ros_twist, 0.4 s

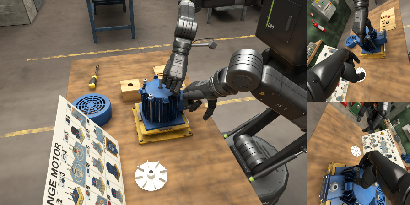R 510 106 190, 11 -5 -99, 42 91 0, 11, tips 18 29 106, 17 65 108, 7 44 74, -10 40 66, -21 39 59. L 494 283 243, 0 0 -100, -57 82 0, 22, tips 15 -21 124, 15 -72 125, 6 -44 74, -10 -40 66, -21 -39 59. Base. Camera 720 756 702, -15 -76 -64, -98 20 -1

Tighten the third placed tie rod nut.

right_twist: {linear: {x: 0.000, y: 0.000, z: -0.016}, angular: {x: 0.01, y: -0.01, z: -0.11}}
right_gripper: {position: 0.011}
right_thumb: {thumb_x: 0.000, thumb_y: 0.000, thumb_z: 0.000}
right_index: {index_x: 0.000, index_y: 0.000, index_z: 0.000}
right_middle: {middle_x: 0.000, middle_y: 0.000, middle_z: 0.000}
right_ring: {ring_x: 0.000, ring_y: 0.000, ring_z: 0.000}
right_little: {little_x: 0.000, little_y: 0.000, little_z: 0.000}
left_twist: {linear: {x: 0.000, y: 0.000, z: 0.000}, angular: {x: 0.00, y: 0.00, z: 0.00}}
left_gripper: {position: 0.022}
left_thumb: {thumb_x: 0.000, thumb_y: 0.000, thumb_z: 0.000}
left_index: {index_x: 0.000, index_y: 0.000, index_z: 0.000}
left_middle: {middle_x: 0.000, middle_y: 0.000, middle_z: 0.000}
left_ring: {ring_x: 0.000, ring_y: 0.000, ring_z: 0.000}
left_little: {little_x: 0.000, little_y: 0.000, little_z: 0.000}
cmd_vel: {linear: {x: 0.000, y: 0.000}, angular: {z: 0.000}}
